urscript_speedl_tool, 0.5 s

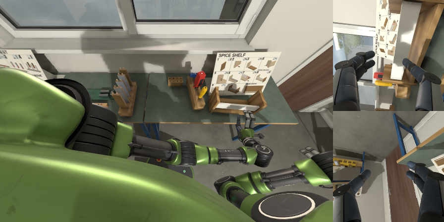R 679 549 41, 54 74 40, -56 -4 83, 79, tips 0 -48 145, 12 48 147, -12 47 147. L 447 589 284, 13 -5 99, 1 100 5, 60, tips 0 39 145, 12 -38 147, -12 -38 147. Base. Camera 721, 0 88 47, 100 0 0

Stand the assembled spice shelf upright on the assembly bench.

halt
